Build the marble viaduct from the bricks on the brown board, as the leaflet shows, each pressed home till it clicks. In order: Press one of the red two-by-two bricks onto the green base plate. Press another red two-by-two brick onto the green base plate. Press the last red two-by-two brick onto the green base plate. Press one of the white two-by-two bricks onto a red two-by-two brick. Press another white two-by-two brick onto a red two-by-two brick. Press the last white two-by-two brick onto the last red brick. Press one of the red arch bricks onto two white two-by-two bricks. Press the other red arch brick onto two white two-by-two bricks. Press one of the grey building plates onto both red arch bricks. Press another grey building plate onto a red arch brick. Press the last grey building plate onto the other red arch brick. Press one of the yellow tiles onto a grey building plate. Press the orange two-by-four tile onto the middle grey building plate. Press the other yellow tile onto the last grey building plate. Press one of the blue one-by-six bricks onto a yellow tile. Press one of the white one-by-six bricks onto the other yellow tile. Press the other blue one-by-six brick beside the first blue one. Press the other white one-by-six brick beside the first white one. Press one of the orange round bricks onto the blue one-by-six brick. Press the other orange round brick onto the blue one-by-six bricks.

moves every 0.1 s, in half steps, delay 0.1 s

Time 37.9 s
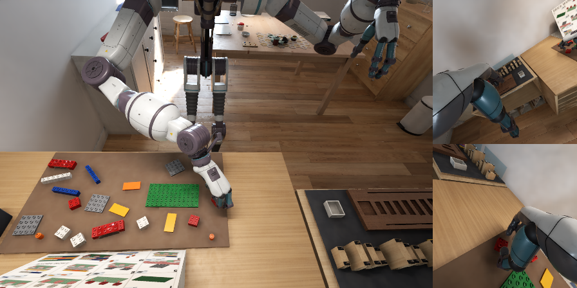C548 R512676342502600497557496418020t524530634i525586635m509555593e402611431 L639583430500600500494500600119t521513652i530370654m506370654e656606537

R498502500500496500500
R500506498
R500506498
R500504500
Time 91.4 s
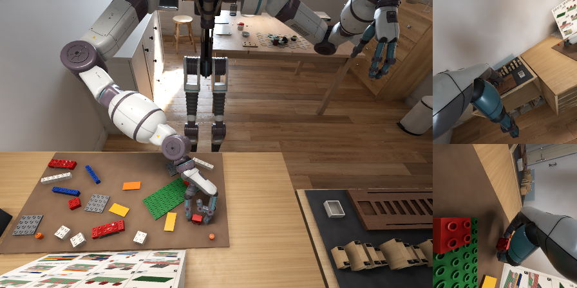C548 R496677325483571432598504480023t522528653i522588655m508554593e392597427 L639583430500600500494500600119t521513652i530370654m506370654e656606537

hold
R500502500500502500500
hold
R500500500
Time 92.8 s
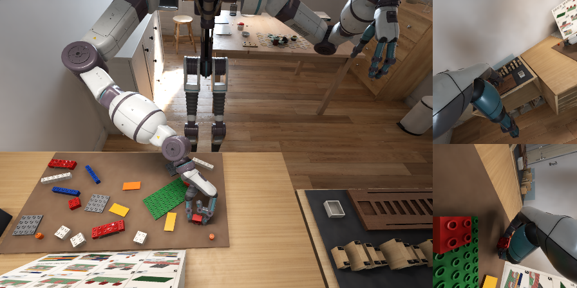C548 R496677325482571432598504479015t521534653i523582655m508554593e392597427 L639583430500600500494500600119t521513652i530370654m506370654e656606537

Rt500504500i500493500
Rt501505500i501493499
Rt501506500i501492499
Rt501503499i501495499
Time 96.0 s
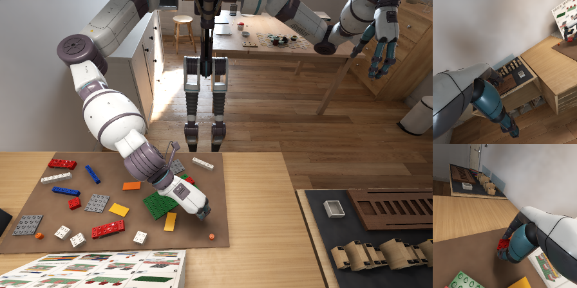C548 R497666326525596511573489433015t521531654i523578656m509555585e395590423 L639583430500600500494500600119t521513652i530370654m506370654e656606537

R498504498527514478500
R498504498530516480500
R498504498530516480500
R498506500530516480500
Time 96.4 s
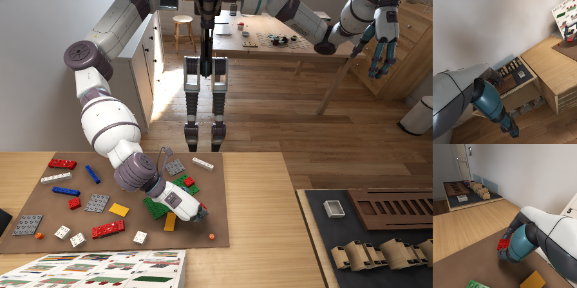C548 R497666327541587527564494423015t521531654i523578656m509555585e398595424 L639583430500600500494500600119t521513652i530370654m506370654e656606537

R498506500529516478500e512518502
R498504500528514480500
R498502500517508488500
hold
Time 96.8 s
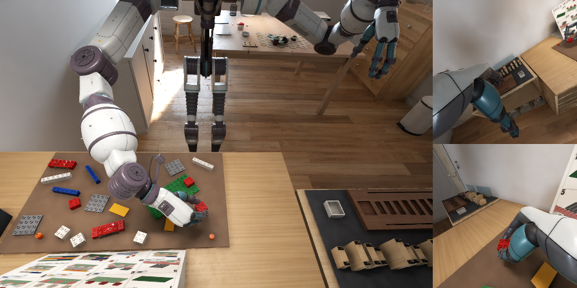C548 R497666327555574538555501417015t521531654i523578656m509555585e401600424 L639583430500600500494500600119t521513652i530370654m506370654e656606537

hold
hold
hold
R500524500
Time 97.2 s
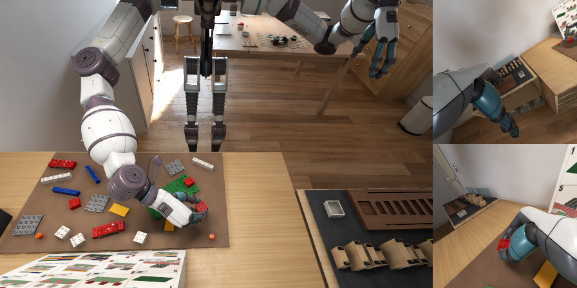C548 R498666328559570540554503416015t521531654i523578656m509555585e401600425 L639583430500600500494500600119t521513652i530370654m506370654e656606537

R500548500
R500562502
R500552500
R502534500
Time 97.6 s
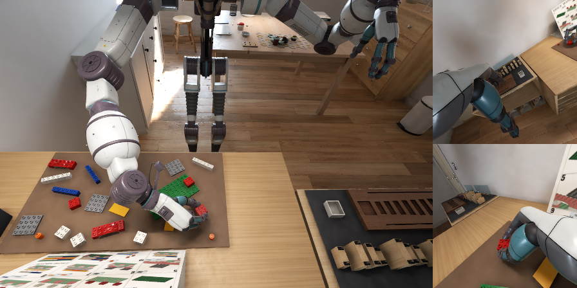C548 R497674328559570540554503416015t521531654i523578656m509555585e405605425 L639583430500600500494500600119t521513652i530370654m506370654e656606537

R502516500
R502504500
R500504502500500502500t501509498i501493498
Rt500505499i500495499m500500508
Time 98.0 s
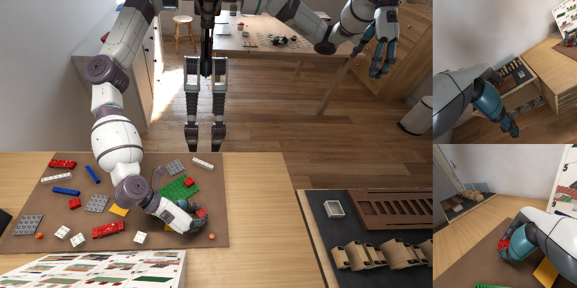C548 R498679327559570540554503416011t521533654i524575656m509555585e408607426 L639583430500600500494500600119t521513652i530370654m506370654e656606537

Rt500508499i501492499
Rt500505499i500494499
Rt501508499i501492498m500500501
Rt501506499i501493499
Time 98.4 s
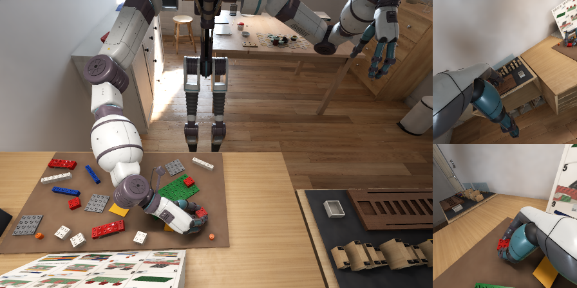C548 R498679327559570540553503415011t520533654i524575656m509555592e408607426 L639583430500600500494500600119t521513652i530370654m506370654e656606537

Rt501509499i501490499
R500500500500500500500t501510499m500500501
hold
Rt501511499
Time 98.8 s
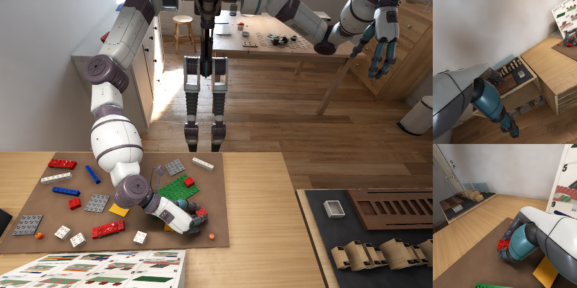C548 R498678327559570540553503415011t520533655i523574657m509554592e408607426 L639583430500600500494500600119t521513652i530370654m506370654e656606537

Rt502510498i502488497m500500499
Rm500500497
Rt501504499i501496499m500500499
Rt499500500i500501500m500500501
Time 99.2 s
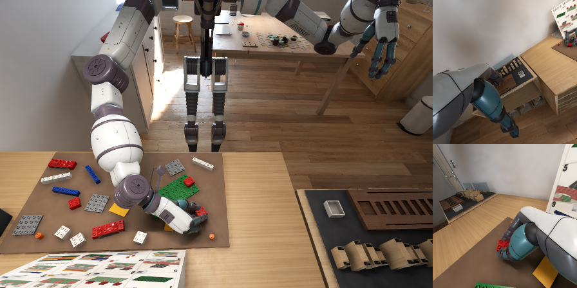C548 R498679328559570540553504416011t520532655i524573657m509555592e408607426 L639583430500600500494500600119t521513652i530370654m506370654e656606537

hold
Rt500500499i499501500
Rt500500499i499501500
Rt501501499i499503499
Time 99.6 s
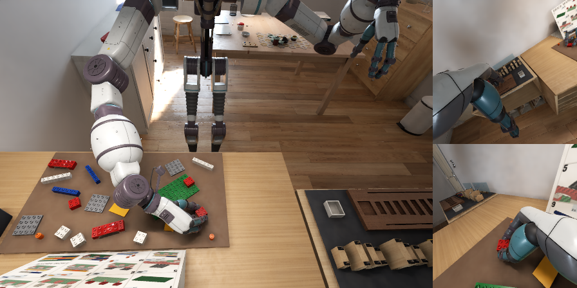C548 R497678328559570540553504416015t520530655i523576657m509555593e408607426 L639583430500600500494500600119t521513652i530370654m506370654e656606537

Rt501500499i499506498
Rt501498499i499510499
Rt501495499i499508498
Rt501493500i499508499
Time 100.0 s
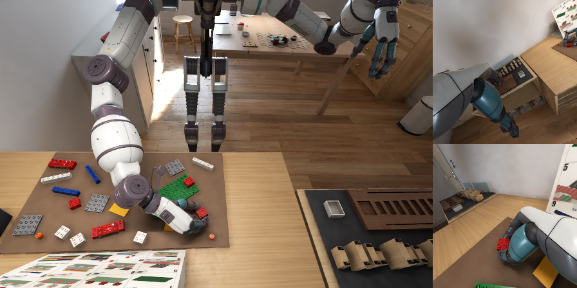C548 R498679328559570540553504416020t521529654i523583656m509555593e408607426 L639583430500600500494500600119t521513652i530370654m506370654e656606537

Rt501495500i500504499
Rt500499500i500502500
Rt500501500
Rt500502500
Rt500503500
Rt500503500
R496494497
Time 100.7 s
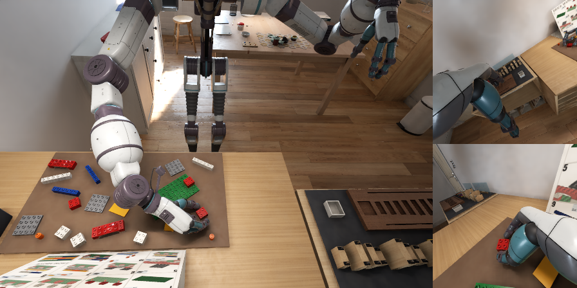C548 R498679328559570540553503415026t522526653i522588655m509555593e408607426 L639583430500600500494500600119t521513652i530370654m506370654e656606537

R487484492500500502500
R478466487
R474452485
R474446483
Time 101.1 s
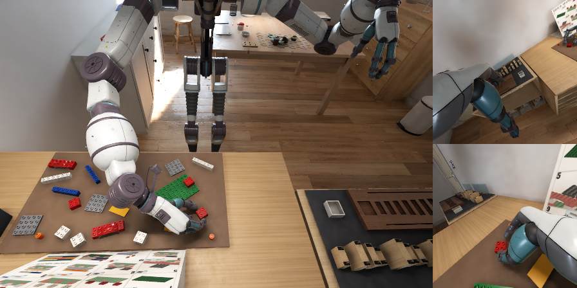C548 R495675326558571540553504415024t522527653i522588655m509555593e406605425 L639583430500600500494500600119t521513652i530370654m506370654e656606537

R474446483
R482462488
R493486495
hold
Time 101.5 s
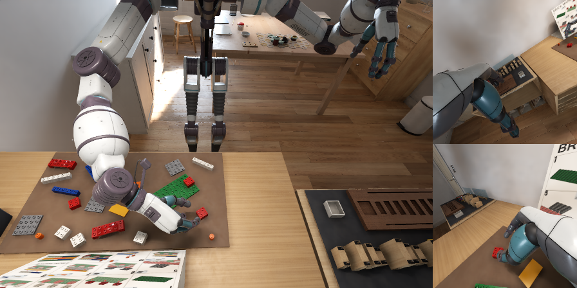C548 R490664323558571540553504415024t522527653i522588655m509555593e402600424 L639583430500600500494500600119t521513652i530370654m506370654e656606537

hold
hold
hold
R504504503493500507500e486486500
R509506507488500516500
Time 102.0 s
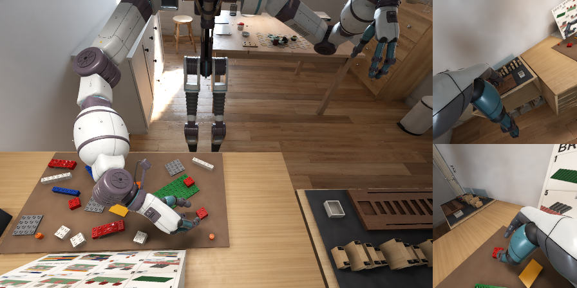C548 R490664323558571540553504415024t522527653i522588655m509555593e402600424 L639583430500600500494500600119t521513652i530370654m506370654e656606537

R511504509486500520500
R511504509488500520500
R511504507488498518500
R511500507488498518500
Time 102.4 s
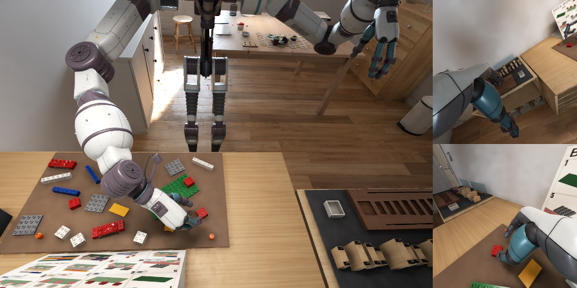C548 R492666324549581533553503415024t522527653i522588655m509555593e398595424 L639583430500600500494500600119t521513652i530370654m506370654e656606537

R511502509486500518500
R511500507486500518500
R511502509486500520500
R511500509486500520500
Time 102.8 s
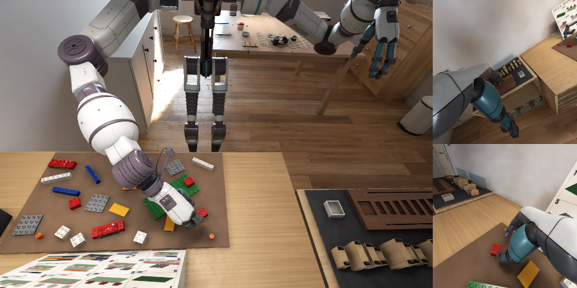C548 R494667325537589525553502415024t522527653i522588655m509555593e395589423 L639583430500600500494500600119t521513652i530370654m506370654e656606537

R511500509488500518500
R511500509488498518500
R511500509488498518500
R513498506488500518500e506464487
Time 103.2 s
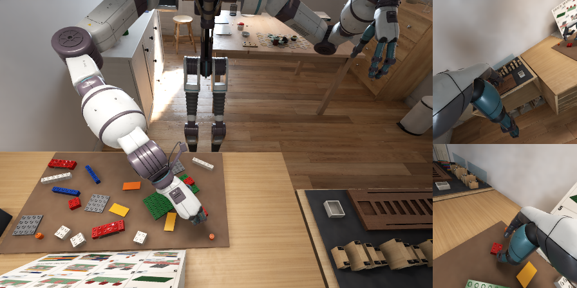C548 R495667326525595517553501415024t522527653i522588655m509555593e394582420 L639583430500600500494500600119t521513652i530370654m506370654e656606537

R515500510487500522500
R516498512483498526500
R514500512483498524500
R511498507486500518500
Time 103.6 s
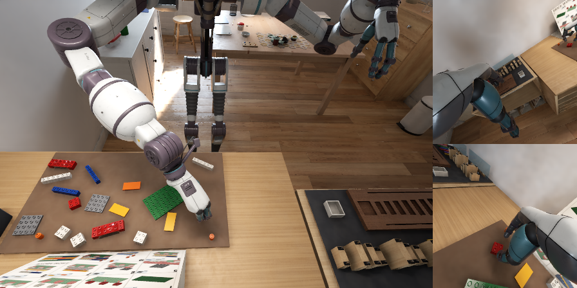C548 R498667328509599506553501415024t522527653i522588655m509555593e396576418 L639583430500600500494500600119t521513652i530370654m506370654e656606537

R506500503493500511500
hold
hold
hold
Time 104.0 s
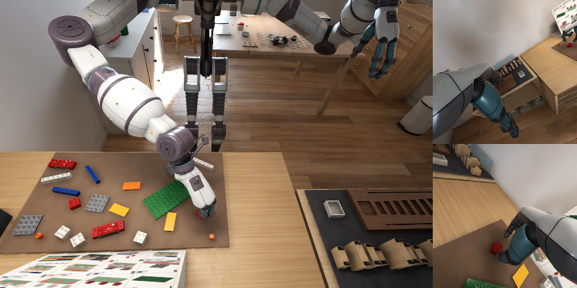C548 R499667329500600500554500416024t522527653i522588655m509555593e398574416 L639583430500600500494500600119t521513652i530370654m506370654e656606537

R500508500500496500500t500502500i500497500
R500516500500494500500
R500522500500492500500t500507499i501493499m500500498e508502497
R502520498500492500500t500501500i500499500m499500500
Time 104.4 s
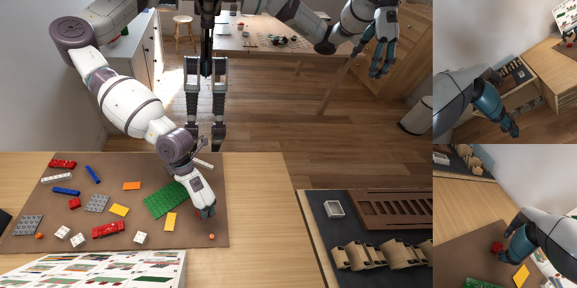C548 R499669329500600500556500417022t522528653i522586655m509555593e399575416 L639583430500600500494500600119t521513652i530370654m506370654e656606537

R500514498t500501500
R498512500m500500501
R500506500
hold
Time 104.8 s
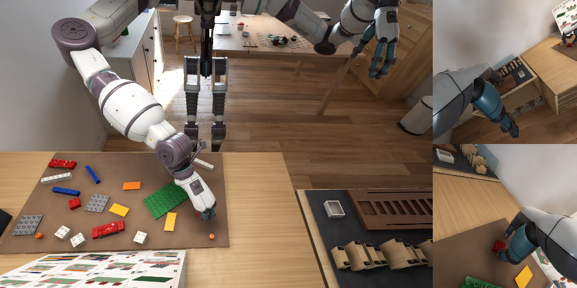C548 R499672328500600500558500419019t522531653i523585655m508555593e400575416 L639583430500600500494500600119t521513652i530370654m506370654e656606537

hold
R500502500
hold
hold
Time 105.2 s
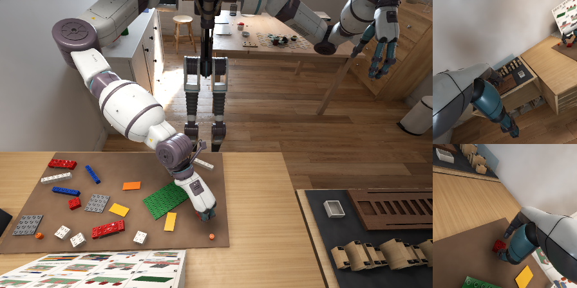C548 R499672328500600500558500419019t522531653i523585655m509555593e400576416 L639583430500600500494500600119t521513652i530370654m506370654e656606537

R498512502
R499524504
R499528504
R500518498
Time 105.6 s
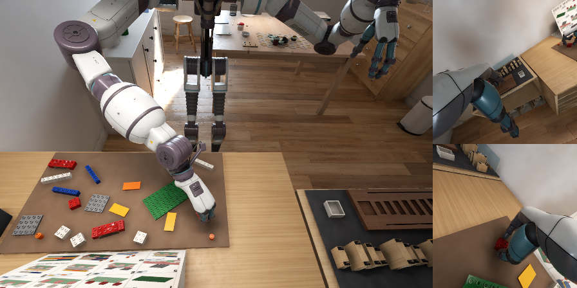C548 R499675329500600500558500419019t522531653i523585655m509555593e400577416 L639583430500600500494500600119t521513652i530370654m506370654e656606537

R500510498
hold
R500502502
hold
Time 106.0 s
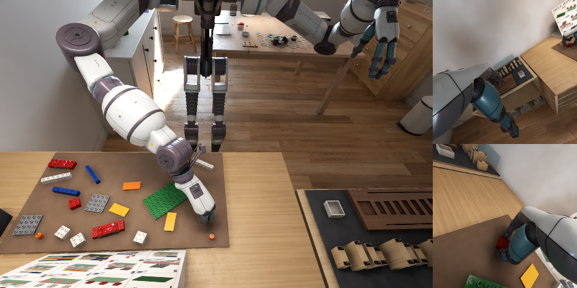C548 R499678329500600500558500419019t522531653i523585655m509555593e401579417 L639583430500600500494500600119t521513652i530370654m506370654e656606537

R500502500
hold
Rt500502500i500498500
Rt500505500i501494500
Rt500505500
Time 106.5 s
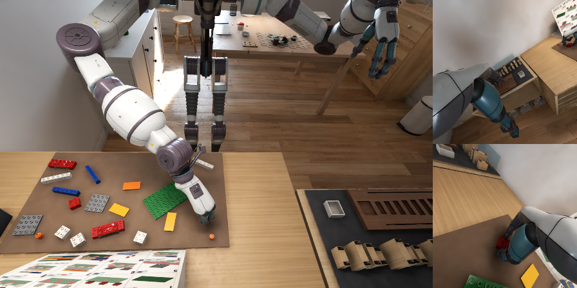C548 R499678329500600500558500419019t522531653i523585655m509555593e401579417 L639583430500600500494500600119t521513652i530370654m506370654e656606537

Rt499505500i500494500
Rt499505500i500494500
Rt500505500i501493500
Rt500506499i501492499
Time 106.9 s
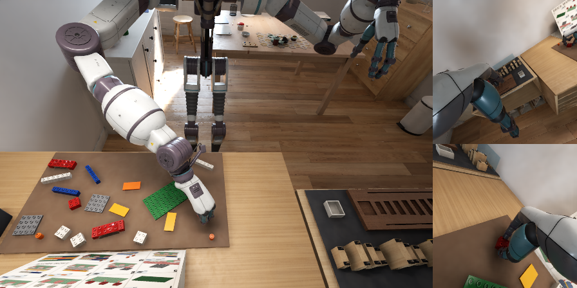C548 R499677329500600500558500419012t521535654i523580656m509555593e401579417 L639583430500600500494500600119t521513652i530370654m506370654e656606537

Rt500507499i501491499
Rt500505498i500493498
R500500500500500500500t501509498i501490497m500499496
hold
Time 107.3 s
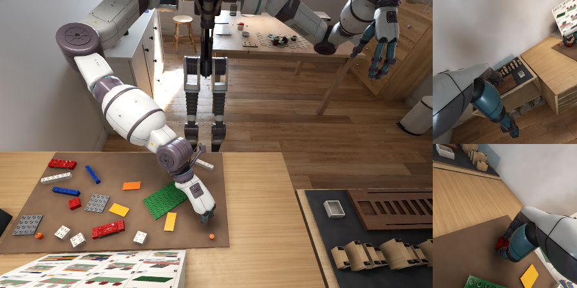C548 R499677329501600500558500419010t521535654i523576656m509555593e401579417 L639583430500600500494500600119t521513652i530370654m506370654e656606537

Rm500499496
Rt501510498m500500496
Rt501509498i501492498m500500497
Rt501504499i501496499m500500499
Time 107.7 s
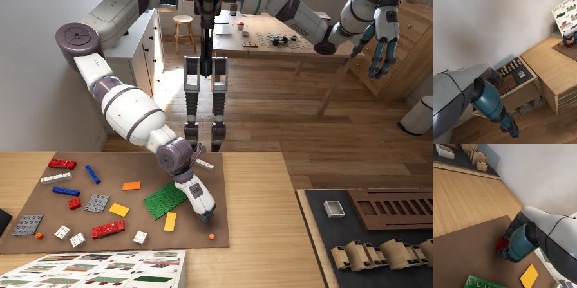C548 R499677329501600500558499419011t521535654i523577656m509554588e401579417 L639583430500600500494500600119t521513652i530370654m506370654e656606537

Rt500501500i500499500m500500502
Rt501500500i500499500
Rt500500499i500499500m500500502
Rt500500499i500499499
Rt500499500i500500499
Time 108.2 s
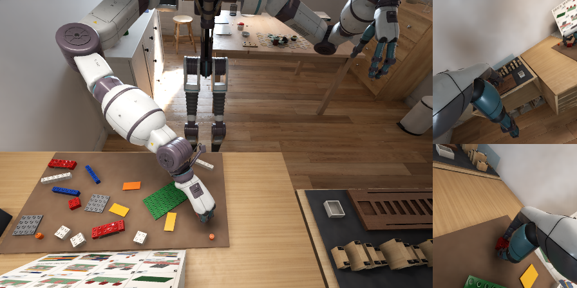C548 R499677329500600500558499419015t521531654i523580656m509554589e401579417 L639583430500600500494500600119t521513652i530370654m506370654e656606537

Rt500497500i499505499m500500501
Rt501495499i499509498m500500502
Rt501496499m500500503
Rt501500500i500503500
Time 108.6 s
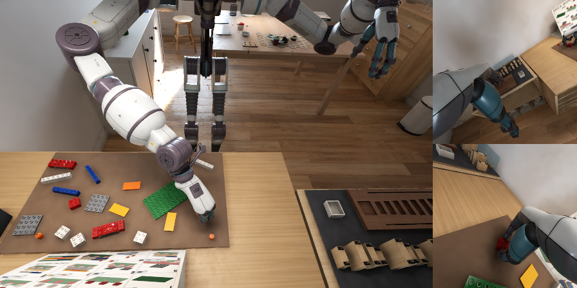C548 R499677329501600500558499419020t521528654i523584655m509554590e401579417 L639583430500600500494500600119t521513652i530370654m506370654e656606537

Rt500503500i500499500
hold
Ri500498500
Rt500501500
hold
Rm500500501
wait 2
R500492500
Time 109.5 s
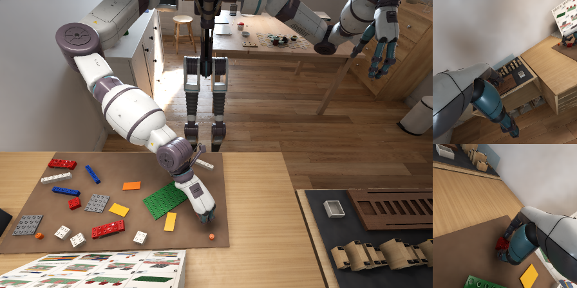C548 R499677329501600500558499419020t521530653i523586655m509554593e401579417 L639583430500600500494500600119t521513652i530370654m506370654e656606537

R500482502
R500474500
R498474500
R500482500
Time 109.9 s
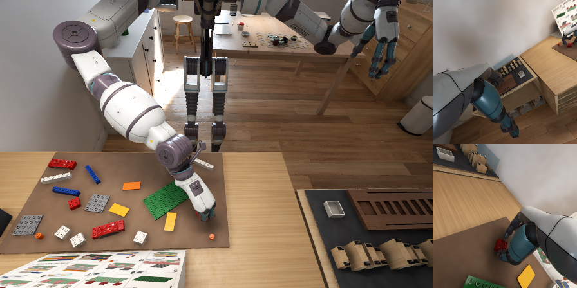C548 R499674329500600500558499419020t521530653i523586655m509554593e400578417 L639583430500600500494500600119t521513652i530370654m506370654e656606537

R500492500
hold
hold
hold
R498498498502496500500
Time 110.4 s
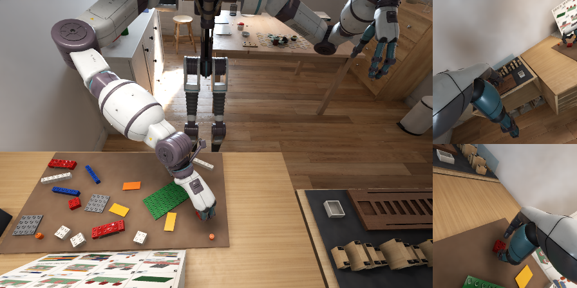C548 R499672329501600500558499419020t521530653i523586655m509554593e399576417 L639583430500600500494500600119t521513652i530370654m506370654e656606537

R498496498502492502500
R498498498
R500506502500498500500
R500508502
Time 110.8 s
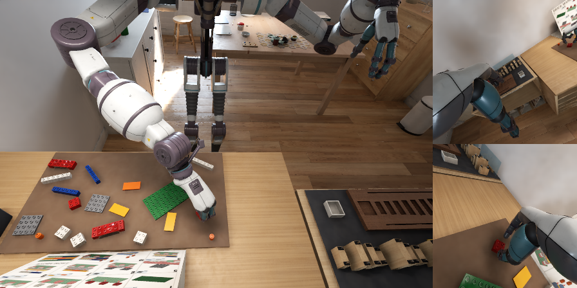C548 R498671329500600501561501421020t521530653i523586655m509554593e399575416 L639583430500600500494500600119t521513652i530370654m506370654e656606537

R500504500
hold
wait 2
R500514500
R500526500
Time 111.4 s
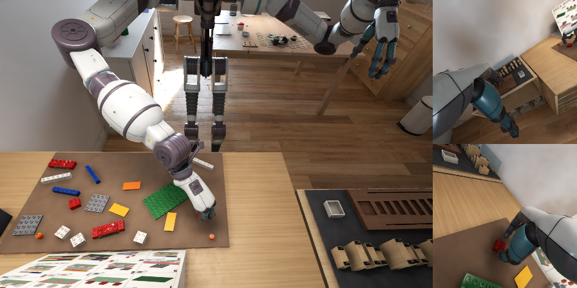C548 R498672329500600500561500421020t521530653i523586655m509554593e399576417 L639583430500600500494500600119t521513652i530370654m506370654e656606537

R500528500e508510499
R502518498e508504499
R502510500e504502499
R500508502
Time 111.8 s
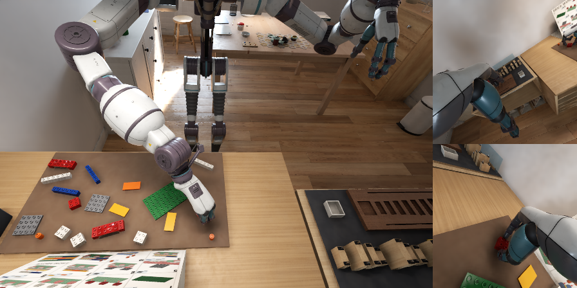C548 R498677329500600501561500421020t521530653i523586655m509554593e401578416 L639583430500600500494500600119t521513652i530370654m506370654e656606537

hold
hold
hold
hold
